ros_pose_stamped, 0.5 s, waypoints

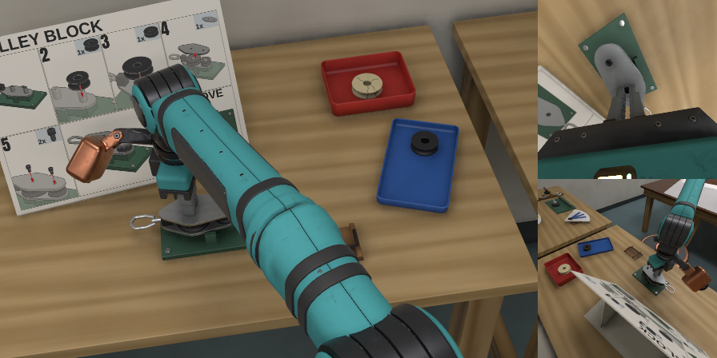R 583 -505 914, 0 0 -100, -17 99 0, 9. Base. Camera 154 231 1877, 25 -63 -74, -95 -30 -6
pose: {position: {x: 0.5826, y: -0.5055, z: 0.9135}, orientation: {x: 0.083, y: -0.997, z: -0.001, w: 0.001}}
gripper: {position: 0.0085}
base: {forward: 0.0000, left: 0.0000, turn_left: 0.000}

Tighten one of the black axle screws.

pose: {position: {x: 0.5818, y: -0.5060, z: 0.9133}, orientation: {x: -0.525, y: -0.851, z: 0.000, w: 0.000}}
gripper: {position: 0.0004}
base: {forward: 0.0000, left: -0.0001, turn_left: 0.001}
